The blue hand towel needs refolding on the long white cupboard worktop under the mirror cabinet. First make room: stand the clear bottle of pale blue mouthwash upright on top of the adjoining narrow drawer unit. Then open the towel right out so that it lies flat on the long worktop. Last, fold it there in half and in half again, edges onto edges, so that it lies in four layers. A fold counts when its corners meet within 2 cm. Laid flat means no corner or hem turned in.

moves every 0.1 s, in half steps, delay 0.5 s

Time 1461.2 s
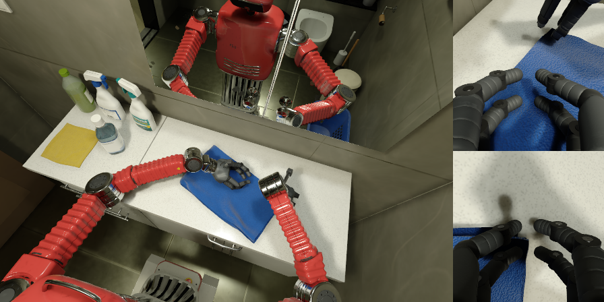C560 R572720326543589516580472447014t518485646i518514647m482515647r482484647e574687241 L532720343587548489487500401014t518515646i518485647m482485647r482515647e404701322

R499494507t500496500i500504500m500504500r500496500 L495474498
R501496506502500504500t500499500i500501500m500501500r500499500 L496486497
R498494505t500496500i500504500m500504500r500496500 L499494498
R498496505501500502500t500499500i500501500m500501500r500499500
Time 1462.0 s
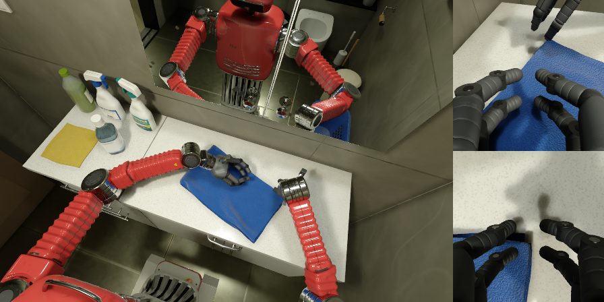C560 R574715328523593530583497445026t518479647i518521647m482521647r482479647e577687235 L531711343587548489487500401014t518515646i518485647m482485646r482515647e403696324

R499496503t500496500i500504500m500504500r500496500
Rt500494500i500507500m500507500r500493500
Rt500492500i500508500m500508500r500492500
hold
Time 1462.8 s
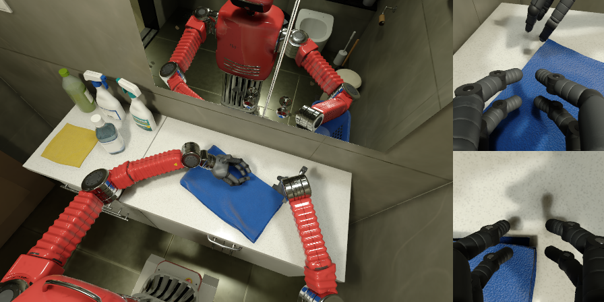C560 R574714330521593531583500445040t518472647i518527647m482528647r482472647e577687236 L531711343587548489487500401014t518515646i518485647m482485646r482515647e403696323

R516498487509498522500
R518500486513498529500t500501500
R519500484515498533500
R519500485513498534500
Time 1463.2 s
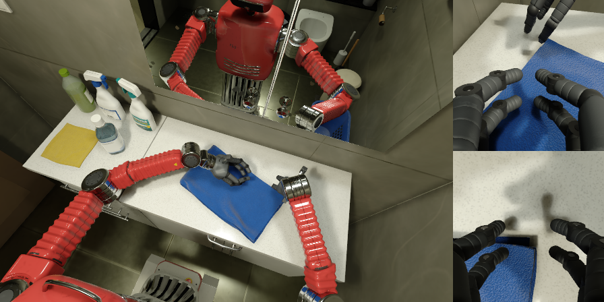C560 R574714330520593531583500445051t518466647i518533647m482533647r482467647e577687236 L531711343587548489487500401014t518515646i518485647m482485646r482515647e403696323

R519500485513496534500
R519500485515496533500
R521500484515498533500
R519500485515498533500i500499500m500499500r500501500
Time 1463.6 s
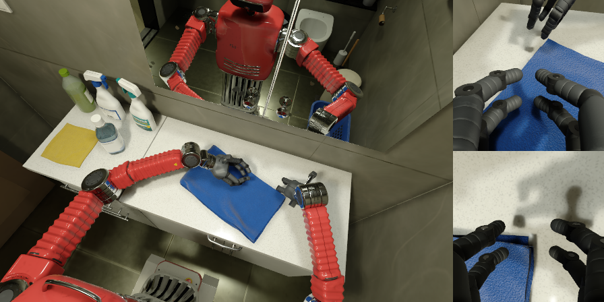C560 R576715328503592539582520446051t518467647i518533647m482533647r482467647e579688230 L531711343587548489487500401014t518515646i518485647m482485646r482515647e403696323

R518500486514498531500
R514500488511498526500
R509500491507498517500
R503498496504500507500
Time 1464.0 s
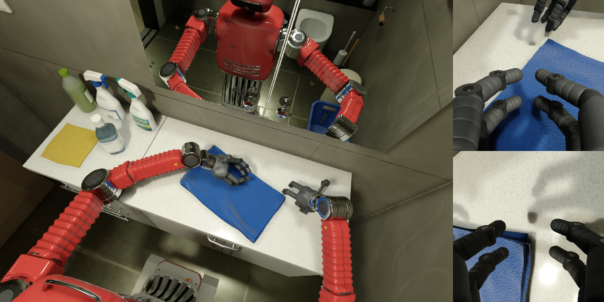C560 R580715326481586547576544451050t518467647i518533647m482533647r482467647e581690222 L531711343587548489487500401014t518515646i518485647m482485646r482515647e403696323

hold
R499496498500500500500
hold
hold
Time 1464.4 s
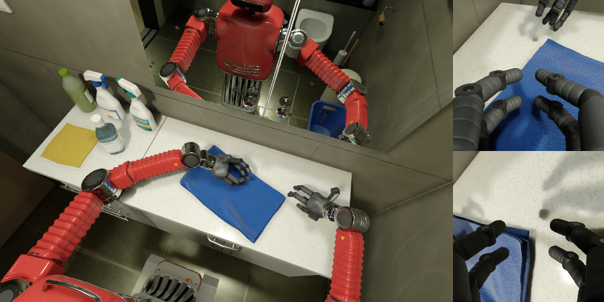C560 R583716324463575554565563457050t518467647i518533647m482533647r482467647e582693216 L531711343587548489487500401014t518515646i518485647m482485646r482515647e403696323

R500490496t500499500i500501500m500501500r500499500 L498492496t500501500i500499500r500501500
R501480493 L496486493t500502500i500498500m500498500r500502500
R502468487t500497500i500504500m500503500r500496500 L493476490t500504500i500496500m500497500r500504500
R501458484t500499500i500501500m500501500r500499500 L492468488t500502500i500498500m500498500r500502500
R501450479t500496500i500504500m500504500r500496500 L489462488t500504500i500495500m500496500r500505500
R502446478499500498500t500499500i500501500m500502500r500499500 L490460485t500502500i500498500m500498500r500502500
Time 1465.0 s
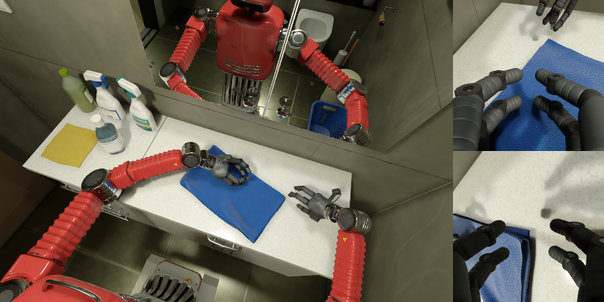C560 R583716323461574555564564458050t518467647i518532647m482533647r482467647e582693216 L531711343587548489487500401014t518515646i518485647m482485646r482515647e403696323

R501452475498500492500t500496500i500505500m500505500r500495500 L490462485t500505500i500495500m500495500r500505500
R498456474497502486500t500499500i500502500m500501500r500499500 L490462485t500501500i500498500m500498500r500502500
R497460468494504476500t500496500i500505500m500504500r500496500 L488462486t500504500i500495500m500495500r500505500
R494464463491504469500t500499500i500501500m500501500r500499500 L487462484500498500500t500501500i500498500m500498500r500502500
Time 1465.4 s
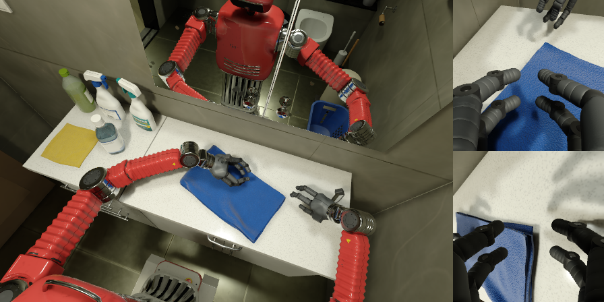C560 R584710321462574555564564458054t518465647i518535647m482534647r482465647e582691215 L530707342587548489487500401020t518518646i518483647m482483646r482517647e402694324

R491466462491504464500t500496500i500504500m500505500r500495500 L484464479499494503500t500505500i500495500m500495500r500505500
R492468463490504463500t500499500i500501500m500502500r500498500 L478464475500490504500t500502500i500498500m500498500r500502500
R493468461490504463500t500496500i500504500m500505500r500495500 L473468469498486505500t500505500i500496500m500495500r500504500
R493470461490504463500t500498500i500502500m500501500r500498500 L469468466499482507500t500501500i500498500m500498500r500502500
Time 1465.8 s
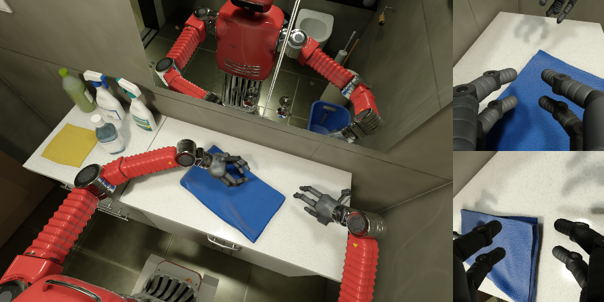C560 R584702317465576554566561457059t518462647i518537647m482537647r482463647e583687212 L528701339587548489487500401027t518522646i518479647m482479646r482521647e399691326

R494470463491504464500t500495500i500505500m500504500r500495500 L467470467500480509500t500504500i500495500m500495500r500505500
R492470463491504464500t500498500i500502500m500502500r500499500 L466470466500478509500t500501500i500498500m500499500r500502500
R492474468491504469500t500496500i500505500m500505500r500496500 L466470466499478507500t500505500i500496500m500496500r500505500
R493478474492502475500t500494500i500507500m500507500r500493500 L466470466499480507500t500502500i500499500m500499500r500501500
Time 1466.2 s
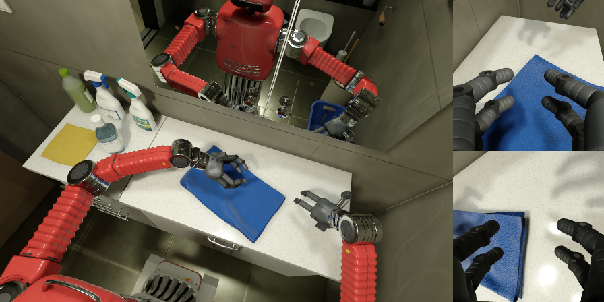C560 R583694309488586549578539451066t518459647i518541647m482541647r482459647e584683209 L524693335586550492492499400035t518526646i518475647m482475646r482525647e395685327

R496486484494502485500t500492500i500508500m500508500r500492500 L469470466497480508500t500505500i500496500m500495500r500504500
R498492492498500492500 L469470466498480510500t500501500i500498500m500498500r500501500
L473474469499482507500t500504500i500495500m500495500r500505500
R501498497500500500500 L478478475501486506500t500506500i500493500m500493500r500507500
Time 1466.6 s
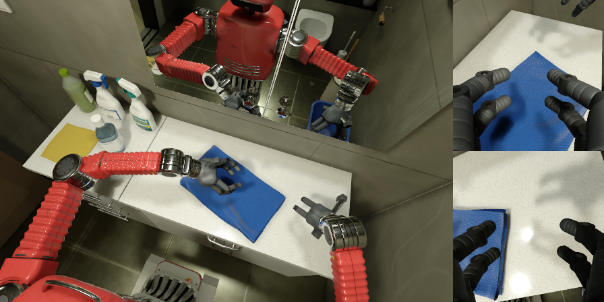C560 R583688301514589543583513446073t518455647i518544647m482544647r482456647e584680207 L518687329584554505506499400042t518529647i518471647m482471646r482529647e389676328

L485486485500492504500t500510500i500490500m500490500r500510500
L494492492499496503500
Lt500504500
hold
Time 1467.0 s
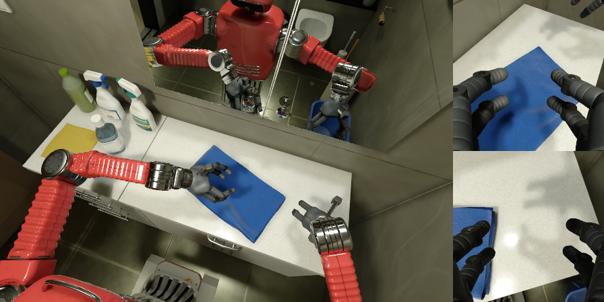C560 R582686298526588539584500445088t518448647i518552647m482552647r482449647e584678208 L511681323579559517521499402049t518533646i518468647m482468646r482532647e386668328

hold
hold
hold
hold
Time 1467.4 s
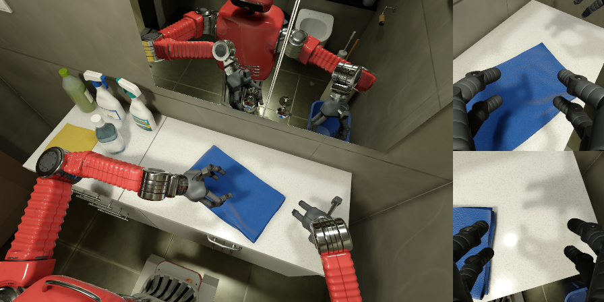C560 R583686297526588539584500445090t518447647i518552647m482552647r482448647e584678208 L507679320576561522529500404067t518542647i518459647m482459646r482541647e386664327

hold
hold
hold
hold
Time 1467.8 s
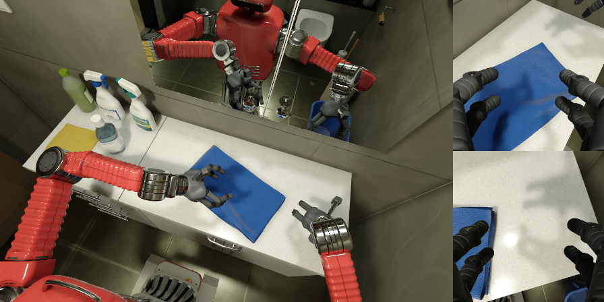C560 R583686297526588539584500445090t518447647i518552647m482552647r482448647e584678208 L507679320576561522529500404069t518542647i518458647m482457646r482542647e386664327

hold
hold
hold
hold
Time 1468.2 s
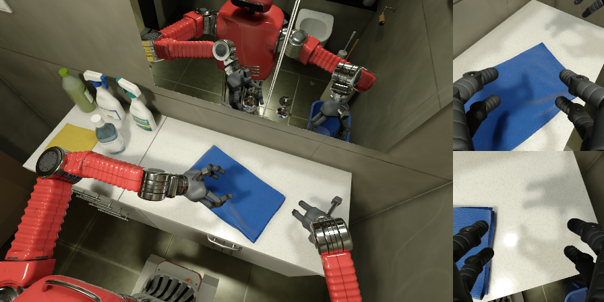C560 R583686297526588539584500445090t518447647i518552647m482552647r482448647e584678208 L507679320576561522529500404069t518542647i518458647m482457646r482542647e386664327

done
